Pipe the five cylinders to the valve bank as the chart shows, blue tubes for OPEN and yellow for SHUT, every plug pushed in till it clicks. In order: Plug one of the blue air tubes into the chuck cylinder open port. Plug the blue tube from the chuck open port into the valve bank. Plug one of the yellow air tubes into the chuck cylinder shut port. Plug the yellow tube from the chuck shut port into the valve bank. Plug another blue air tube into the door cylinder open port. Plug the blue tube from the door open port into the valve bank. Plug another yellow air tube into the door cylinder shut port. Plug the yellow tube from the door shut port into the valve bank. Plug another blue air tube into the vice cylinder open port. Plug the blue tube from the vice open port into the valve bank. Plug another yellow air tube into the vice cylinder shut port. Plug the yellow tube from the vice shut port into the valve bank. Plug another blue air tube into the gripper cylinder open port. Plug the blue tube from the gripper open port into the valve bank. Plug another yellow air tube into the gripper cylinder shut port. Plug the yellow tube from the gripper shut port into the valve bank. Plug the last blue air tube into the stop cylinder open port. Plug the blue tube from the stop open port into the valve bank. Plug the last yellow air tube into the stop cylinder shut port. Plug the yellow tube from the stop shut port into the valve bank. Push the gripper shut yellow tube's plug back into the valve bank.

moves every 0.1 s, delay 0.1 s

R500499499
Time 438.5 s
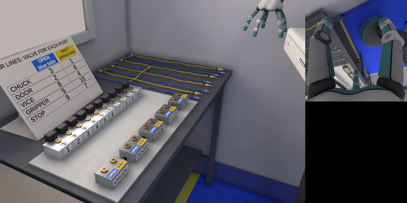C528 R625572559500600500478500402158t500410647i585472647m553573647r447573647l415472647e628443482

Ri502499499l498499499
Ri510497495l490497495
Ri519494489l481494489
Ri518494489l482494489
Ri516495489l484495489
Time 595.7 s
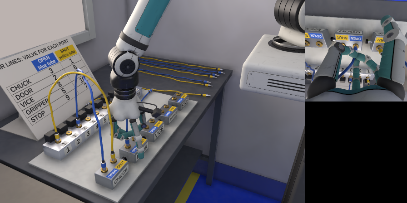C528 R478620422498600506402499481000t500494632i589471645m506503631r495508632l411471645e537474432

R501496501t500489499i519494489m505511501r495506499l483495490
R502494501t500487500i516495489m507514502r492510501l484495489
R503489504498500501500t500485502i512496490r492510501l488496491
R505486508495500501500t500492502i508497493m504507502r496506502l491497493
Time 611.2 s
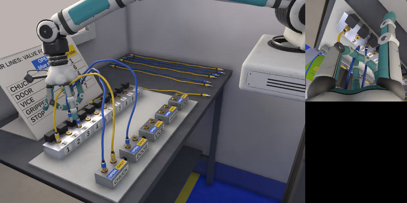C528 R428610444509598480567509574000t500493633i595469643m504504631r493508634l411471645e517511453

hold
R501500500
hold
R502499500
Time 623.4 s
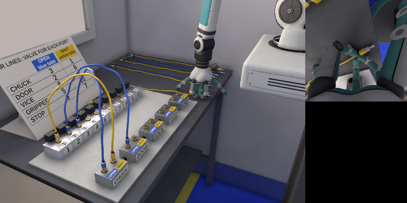C528 R552642532500600500473500404005t500490633i613464629m506508633r493509633l387463629e565481511

Rt500503498i500500501m498497498r502497498l501500501
R501503500t500508495i497501503m496495495r504495495l504501504
Rt500512491i494502505m494493492r506493492l506502505
R501498500t500512491i494502505r507492492l506502506
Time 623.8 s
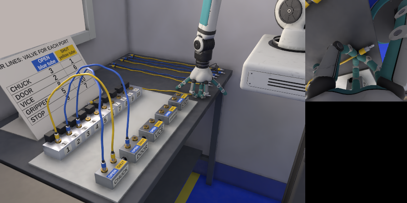C528 R552642532500600500473500404003t500491633i611464630m506507633r493508633l389464631e565481511

R501491500i494502505l506502505
R501480499t500509493i494502505m494493493r506493493l506502505
R501471499t500506496i494502505m496496496r504495496l506502505
R500468499500503500500t500505496i494502504l506502504
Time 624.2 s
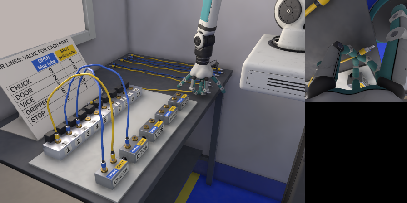C528 R552637532500600500473500404003t500491633i604467637m506507633r493508633l396466637e566477509

R499468498500509501500i493502504
R497474498501518502500i493502504r504495496
R495484497502528503500t500506496i493502504l504501502
R493493496502532504500i493502504l505502503
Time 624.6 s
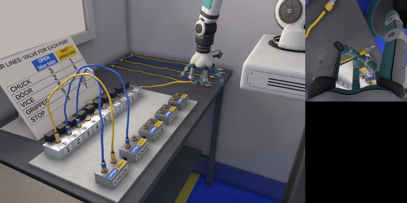C528 R551624531498600502453500412004t500491633i596469642m506507633r493509634l402468641e571467501

R494498496502532504500t500507495m496495495r505494495l505502503
R494500497503530503500t500508494m495494494r505493494l504502502
R494500497503527502500t500509493i498501501m495493494r506492493
R495499496502524501500t500510492m494493493l502501501
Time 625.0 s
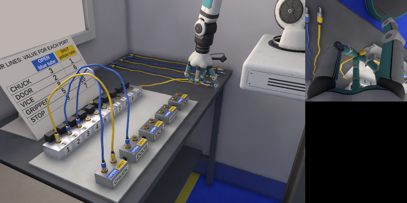C528 R547624530495600508418500443003t500491633i590471645m506507633r494509634l408470644e570465498

R496499497501522500500m494492493r507491492l503501501
R496500498501521500500
R496500498501520500500
R497500497502518500500m494493493
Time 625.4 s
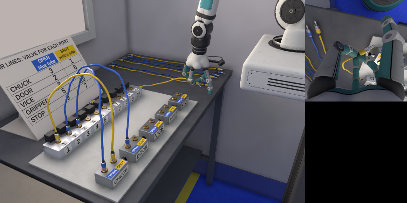C528 R545624529498599511404501473003t500491633i589471645m506507633r494508634l411471645e567465496

R498500497503517500500t500508493m495494494r505493493
R498500497504517501500t500506496i499500500m496496496r504495496l501500500
R497500498504517501500t500505496m497496496
R497499498504517501500
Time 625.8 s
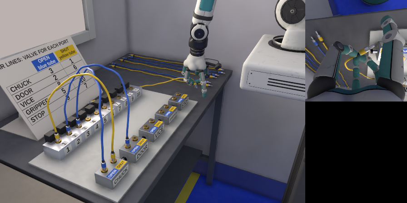C528 R544624528501599516400501498003t500491633i589471645m506507633r494509634l412472645e564465495

R495499498504524500500l499500500
R492500496505534499500
R493501496504531499500t500506495m496495496
R497500498502516500500t500507494i501500500m496495495r504493494
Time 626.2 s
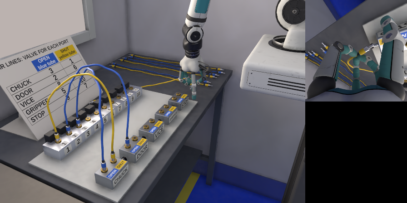C528 R541624527509597521408501538004t500491633i588471645m506507633r494509634l411471645e560467492

Rt500508494m495494495r505493494
Rt500507494m496495495r504494494
R502499500500500500500t500505496i499500500m496496497r503495496
hold
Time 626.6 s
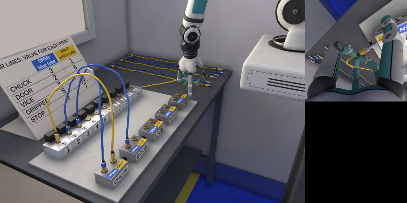C528 R540624527511597521411500546003t500491633i589471645m506507633r494509634l411471645e558467491

hold
R502510500502503500500i501500500
R503519501503505500500i502500499m497497497l499499500
R502517500502503500500t500505497i503499499l498499499
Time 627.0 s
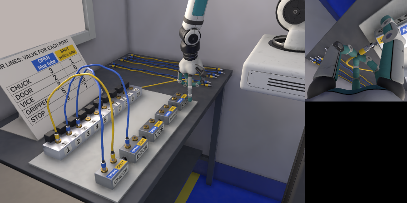C528 R541628527512597522413499549004t500491633i589471645m506507633r494509634l411471645e557469492

R501510499i504499498r503496497l497499498
R499504495t500504497l496499498
R497500493i504499498l496498498
R497497495499500501500i504499498l496498498
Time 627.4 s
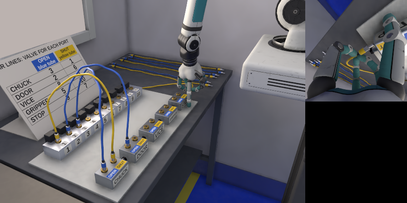C528 R540632526512597523413499550004t500491634i593470643m506508633r494509634l407470643e554473494

R498495498498500501500i504498498l497499498
R498493498497500501500t500505496i502499499r503495496
R497491497496499502500i499500500l500501500
R497489496495499503500t500506495i498501501m497496496l503501502
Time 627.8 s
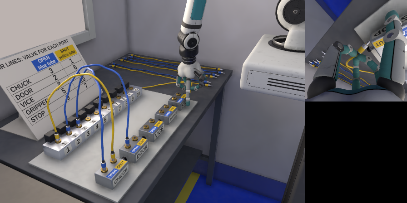C528 R539629525511597520413499550004t500491634i597469641m506508633r494509634l404469641e554471493

R495488495494499503500i496501502m496495496r504494496l505501503
R494489493494499503500t500507495i495501502r504494496l505501503
R493490492494499504500t500507494r504494495l504501502
R494492490493499504500t500508493i497501502m496496496
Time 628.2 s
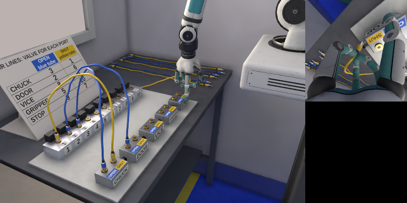C528 R536625523506599512412500548003t500490635i592470644m506506633r494508633l408470644e558468491

R495494489493499503500
R495496489493499503500i499501501
R494497489494499504500
R497498492
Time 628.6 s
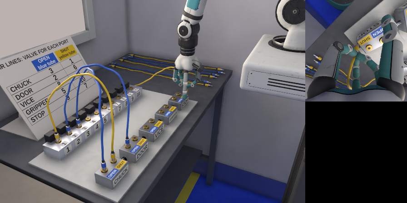C528 R533623518501600502412500547002t500490634i590471645m505504631r495508632l410471645e560466490

R500500497t500508494i499500500r503495497l501501500
hold
hold
hold
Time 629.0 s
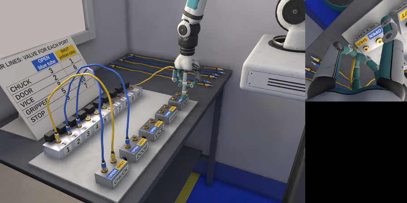C528 R533623516500600500412500547001t500490634i589471645m505504631r495508632l411471645e560465490

hold
hold
R502499499
hold
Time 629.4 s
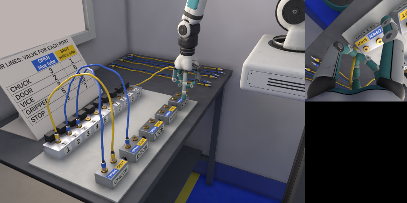C528 R533623516500600500412500547001t500490634i589471645m505504631r495508632l411471645e560465490

hold
hold
Rt500509492i502499499m496498496r504493495l498499499
R501498501t500514488i504499498m493494493r507490492l496498498
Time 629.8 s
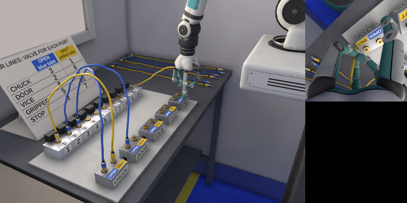C528 R533623516500600500412500547001t500490634i589471645m505504631r495508632l411471645e560465490

R504491505500499500500t500518483i503499499m491491489r509487488l497499499
R508484510500497500500i501500500l499500500
R514481517500493500500i498501501l502501501
R521482525499489500500
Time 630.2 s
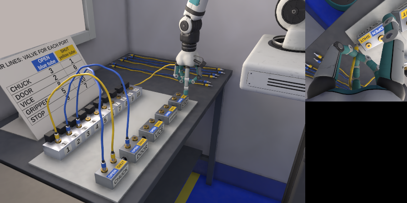C528 R535618520500600500410500543001t500491634i592470644m505504631r495508632l408470644e563463490

R529482533500483500500
R534482539500477500500
R537482542500475500500
R538481543500475500500
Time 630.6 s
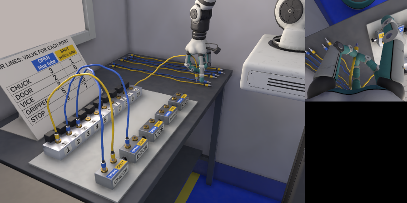C528 R548610535499600499401500516001t500491634i590471645m505504631r495508632l410471645e574459492

R537478541501475499500l501500501
R535474539501475499500
R533468538500475500500
R531464537500476500500
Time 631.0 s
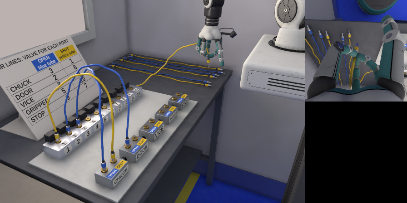C528 R563600553499600499403499477001t500491634i590471645m505504631r495508632l411471645e585457495

R529462534501478499500
R526461530501480499500
R519458520500484500500r509487488
R509454509500489500500
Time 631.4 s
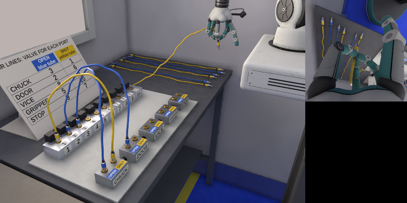C528 R575583568500600499415499447001t500491634i590471645m505504631r495508632l411471645e593455493

R498451495
R490448485500501500500
R485447480500504500500
R485451479500505500500
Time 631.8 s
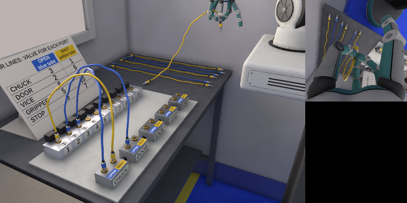C528 R574561566500600500418499443001t500491634i590471645m505504631r495508632l411471645e596449482

R491469486
R497489495
hold
hold
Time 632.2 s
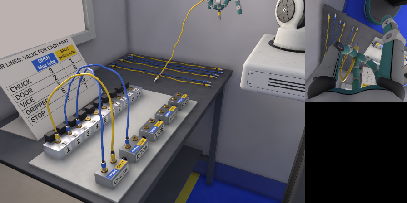C528 R570550561500600500416500446001t500491634i590471645m505504631r495508632l411471645e597445472

hold
hold
hold
hold
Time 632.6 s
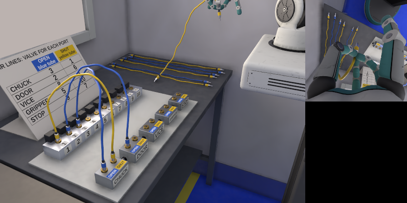C528 R570550561500600499416499446001t500491634i590471645m505504631r495508632l411471645e597445472

hold
hold
hold
R500499499
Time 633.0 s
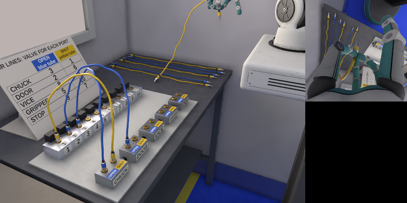C528 R570550561500600499416499446001t500491634i590471645m505504631r495508632l411471645e597445472

hold
R494499492500502500500
R480499473500505500500
R467499456501508500500
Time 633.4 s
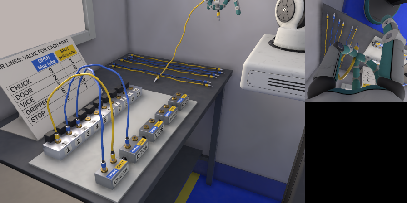C528 R568550558500600499414499448001t500491634i590471645m505504631r495508632l411471645e597445472

R463499450501510500500
R463499450500510500500
R463499452499510500500
R463499452499510501500
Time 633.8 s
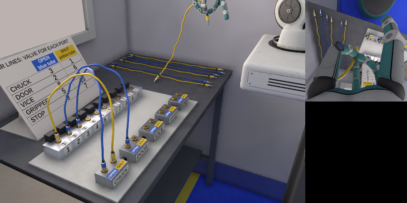C528 R551550536501600501408501461001t500491634i590471645m505504631r495508632l411471645e598443459

R464499452499509501500
R464499452499509501500
R463500452500509501500
R463502452500508500500
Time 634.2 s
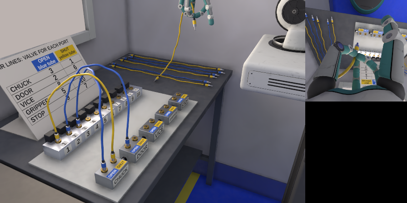C528 R535550515500600501403501475001t500491634i590471645m505504631r495508632l411471645e600442452

R464504452499507501500
R465508452499506501500
R467513453499504500500
R469518455500503500500
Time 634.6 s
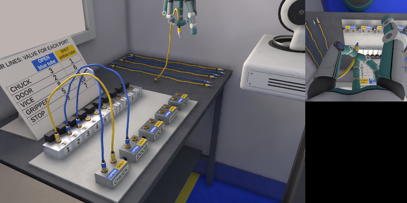C528 R519553493501600501401501485001t500491634i590471645m505503631r495508632l411471645e599442451

R473526458501503500500
R478534460503502500500
R483541463504502500500
R486546465505503499500
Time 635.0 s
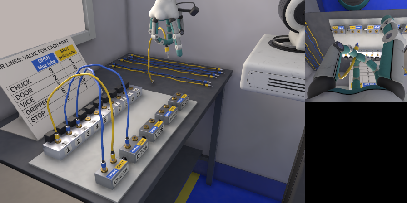C528 R508566475502600505401503489001t500491634i590471645m505503631r495508632l411471645e589443453

R487548466505503499500
R487548466505503499500
R487548466506503498500
R485546466506505498500
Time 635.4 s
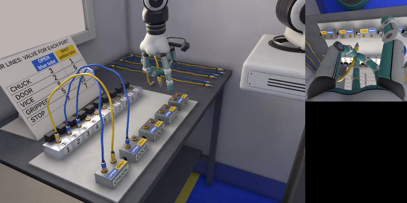C528 R502588459506599514400507494001t500491634i590471645m505503631r495508632l411471645e569449450

R481539465504511499500
R477530463503518500500
R471521462501525500500
R470515465500528500500
